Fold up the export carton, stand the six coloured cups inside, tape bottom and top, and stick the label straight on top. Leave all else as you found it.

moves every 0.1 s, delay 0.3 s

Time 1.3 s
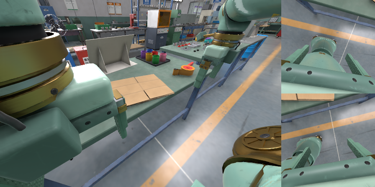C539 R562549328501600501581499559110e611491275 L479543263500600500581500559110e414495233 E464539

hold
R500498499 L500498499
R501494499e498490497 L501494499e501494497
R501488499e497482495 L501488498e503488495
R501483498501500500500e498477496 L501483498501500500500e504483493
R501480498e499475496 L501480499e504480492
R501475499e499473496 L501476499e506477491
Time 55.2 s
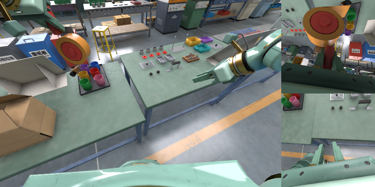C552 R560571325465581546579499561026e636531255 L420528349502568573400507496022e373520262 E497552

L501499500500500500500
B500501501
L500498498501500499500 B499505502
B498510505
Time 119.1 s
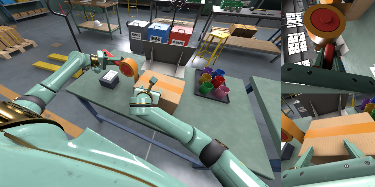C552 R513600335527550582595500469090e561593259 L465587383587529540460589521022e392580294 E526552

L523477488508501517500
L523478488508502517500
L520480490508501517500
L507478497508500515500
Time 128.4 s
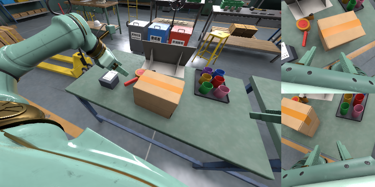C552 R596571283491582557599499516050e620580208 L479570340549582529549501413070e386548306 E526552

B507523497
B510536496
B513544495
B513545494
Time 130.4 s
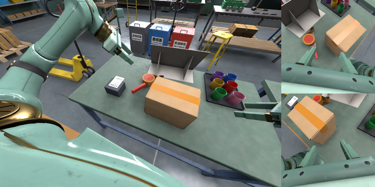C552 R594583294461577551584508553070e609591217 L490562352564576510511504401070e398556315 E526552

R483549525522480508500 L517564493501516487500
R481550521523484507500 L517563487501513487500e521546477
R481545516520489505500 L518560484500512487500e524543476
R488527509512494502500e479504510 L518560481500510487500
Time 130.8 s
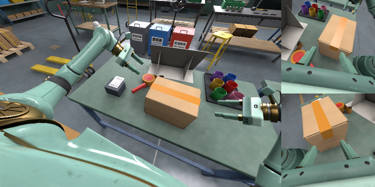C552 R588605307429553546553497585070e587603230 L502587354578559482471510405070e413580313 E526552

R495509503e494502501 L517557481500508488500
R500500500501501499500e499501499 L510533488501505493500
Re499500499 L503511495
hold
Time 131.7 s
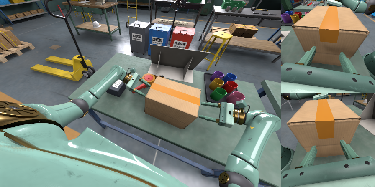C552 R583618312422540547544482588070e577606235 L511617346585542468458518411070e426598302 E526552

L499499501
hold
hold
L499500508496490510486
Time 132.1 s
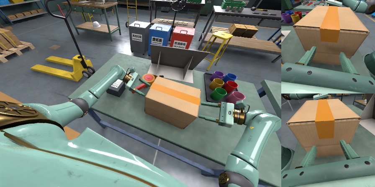C552 R582618312422540547544482588070e577606235 L510617346585542468458518411070e425597303 E526552

L498501518492481519500
L496502522492476521500
L495504524493473519500
L493508527495471516500
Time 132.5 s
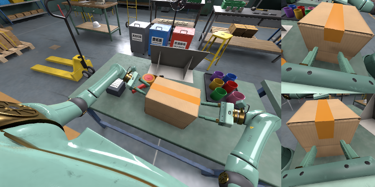C552 R582617312422540547544482588070e577606235 L510617350582552477469507405056e423595304 E526552

L491511530497471513500
L490514532499469510500e502503498
L489517533500467508500e505508494
L488519532502467504500e507512490
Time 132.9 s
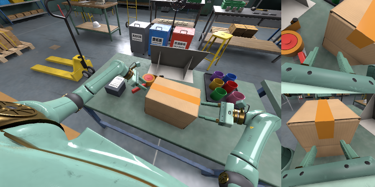C552 R582618312422540547544482588070e577606235 L507620362571571505511495401056e420592307 E526552

L487519530504469501500e509514487
L491511518504481500500
L496504506502493500500
hold
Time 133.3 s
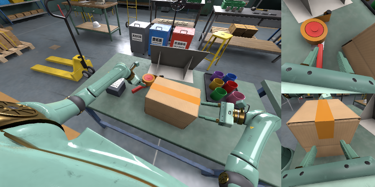C552 R582617312422540547544482588070e577606235 L502628375557575533552498415056e422595304 E526552

L500500499
L501501500
L503511502
L506521505500500501500
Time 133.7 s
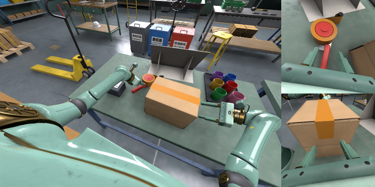C552 R582618312422540547544482588070e577606235 L501630378553574541561500421056e424597302 E526552

L508525506
L507524507
L507525506
L507522505
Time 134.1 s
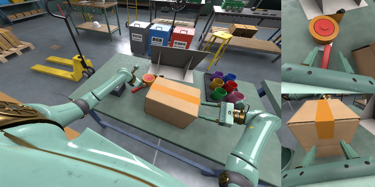C552 R582618312422540547544482588070e577606235 L503637380552575541561501421056e428599302 E526552

L504513503
hold
hold
L500500499500500500460
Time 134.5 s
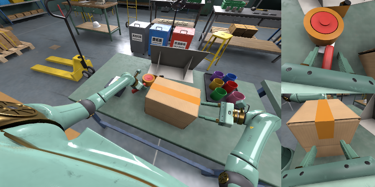C552 R582618312422540547544482588070e576606235 L506646382552575541561501421056e433599302 E526552

L500500499500500500460
L500499500500500500461
L500499500
L500497500
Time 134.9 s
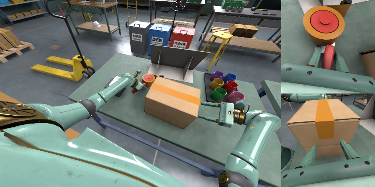C552 R582618312422540547544482588070e577606235 L506647382552575541561501421022e434600302 E526552

L500484500
L500470501
L500463502
L499463501
L499475500
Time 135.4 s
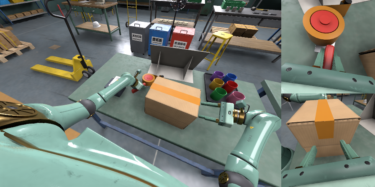C552 R582618312422540547544482588070e577606235 L506643382551576540561501421022e432598303 E526552

hold
hold
hold
L511473494506510500500
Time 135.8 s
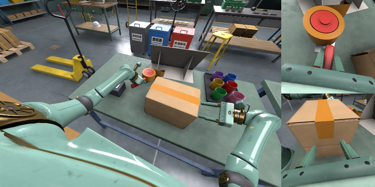C552 R582618312422540547544482588070e577606235 L506632382552576541561501421022e430596305 E526552

L522449488511520501500
L523438486514523501500
L519438485516523502500
L516437484518524502500e497485514
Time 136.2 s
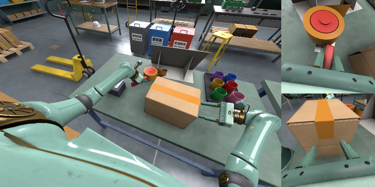C552 R582618312422540547544482588070e577606235 L509624381555574539552505415022e430595306 E526552

L515437482521525502500
L510438482523525502500
L505441482525525503500
L500447483526524503500
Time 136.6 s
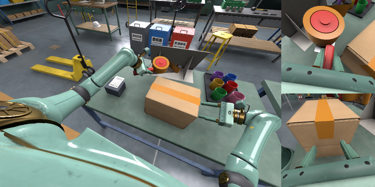C552 R582617312422540547544482588070e577606235 L518595373566567533513533407022e428586315 E526552

L497452483528523503500
L494459483528521503500e489492501
L490464483529519504500
R496500500 L486471485530517505500
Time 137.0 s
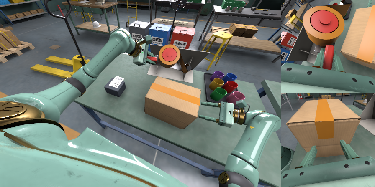C552 R582617312422540547544482588070e577606235 L519574367573560531481562424022e425579319 E526552

R492500501 L484476486531517506500
R491499501 L481481487532515506500
R492499502 L479486488532513507500
R491499502 L478489489532511508500e476503485
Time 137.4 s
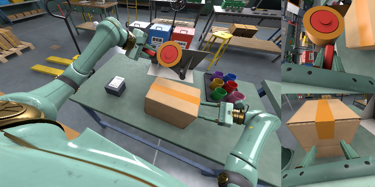C552 R581618313421540547544482588070e575606235 L513560359578552535455585474022e417574319 E526552

R492499501 L479493491530509508500e477504483
R496500500 L487496495518505505500e485503488
R499500500 L495497498506502501500
R500500500
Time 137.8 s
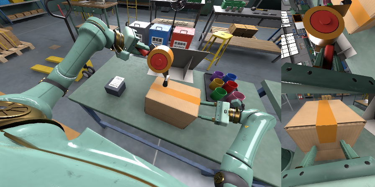C552 R577617314422540547544482588070e573607235 L504556355578544544443579523022e406575312 E526552

hold
hold
hold
hold
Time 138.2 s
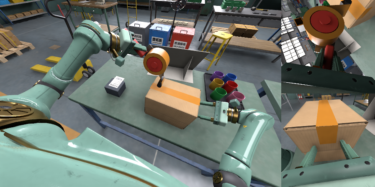C552 R577618314422540547544482588070e572607235 L503556354578543545442576529022e405575311 E526552

L500499498
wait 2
L499498499499500498500
hold
Re506501496 L500498499500500499500
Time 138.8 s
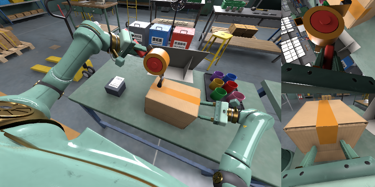C552 R577618314422540547544482588070e573607235 L503556354578543545442576528022e405575311 E526552

R500499499e517502487
Re527500480
Re531497478
Re532494479
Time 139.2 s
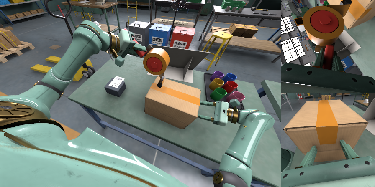C552 R577618314422540547544482588070e574607235 L502556354578543545442577528022e404575311 E526552

Re533490481
Re532487483
Re532484485
R500499499500500501520e531482488
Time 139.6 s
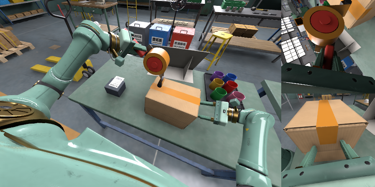C552 R577617314422541547543482588070e590604224 L503555354578543545442576528022e404575311 E526552

R504492497500501501500e526484489
R511481494500503500500e520487488
R514472492499507501500
R514469491498513501500
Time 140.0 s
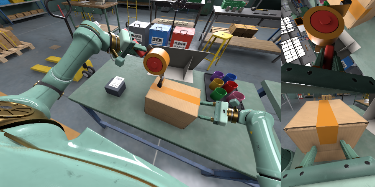C552 R577618314421541547543482588077e600599220 L503556354578543545442576528022e404575311 E526552

R511469491498517502500
R506470492498518502500
R500471495498518502500
R493474497498518502500
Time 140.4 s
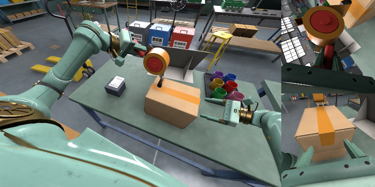C552 R582607311427541555554484583090e608594211 L503556354578543545442576528022e404575311 E526552

R485476499498518501500e499501489
R479478501498518501500e495505498
R476481502498518502500e492508505
R475485501498518502500e487513511
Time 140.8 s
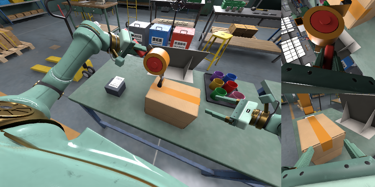C552 R582595308444542572575489565090e610592201 L503556354578543545442576528022e404575311 E526552

R474490501498518502500e479519517
R473496502498518502500e471523521
R472501504497518502500e461526524
R472505505497519502500e452526525
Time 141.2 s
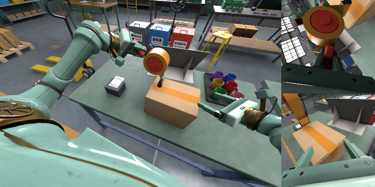C552 R570586309468544584592493539090e604598204 L503555354578543545442576528022e404575311 E526552

R471508505498518501500e446524523
R470509504498518501500e441521521
R469509504497519502500e438516518
R469509503497518502500
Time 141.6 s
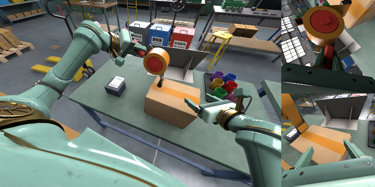C552 R560587311488546588599496516090e590607212 L503556354578543545442576528022e404575311 E526552

R470508502497518501500
R470509502497518501500e456499514
R478512502498513501500e482498509 L495505501499500498500
R492518501 L489515504498500496500
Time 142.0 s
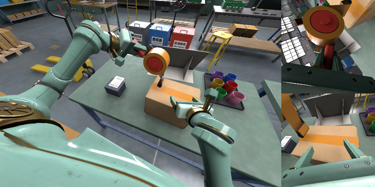C552 R544591313514550585599499484090e557614221 L503555354578543545442576528022e404575311 E526552

R499519500500501500500 L487522505498499495500
R501517499 L488523505498499495500
R500512499 L491518504
R500508499 L495510502
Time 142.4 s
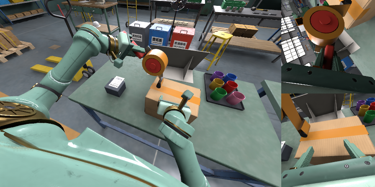C552 R537598314527552581595500469090e554614222 L499560355580541544445579527022e400579305 E526552

L497505503499500499500
L495505504499500499500
L489505506499500499500e495502493
L485504508499500499500
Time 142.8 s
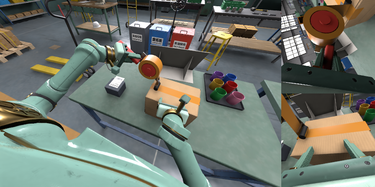C552 R537600314527550582595500468090e556614221 L496567357581538544449582525022e398582300 E526552

L483504510499500498500
L482504511499500496500
L482505511498499496500
L483505510498499496500
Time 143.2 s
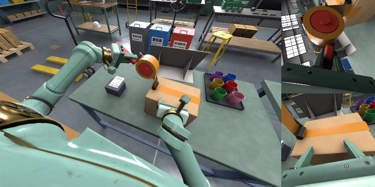C552 R537600314527550582595500469090e556614221 L491568360583535543453585523022e395583295 E526552

L485508509498500496500
L488515508498500495500
L492521505498499496500
L496527502
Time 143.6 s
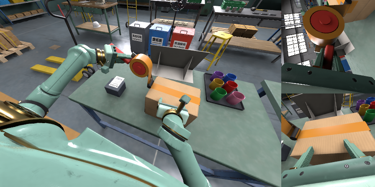C552 R537600314527550582595500469090e556614221 L483571364585531542458588521022e393584291 E526552

L500531500
L502532499e513519486
L503522498
L506508496
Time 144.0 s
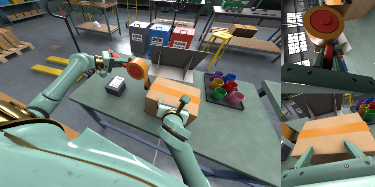C552 R537600314527550582595500469090e556614221 L479580366586529542460590519022e394589286 E526552

L508499495
L508497496
L506498498
hold
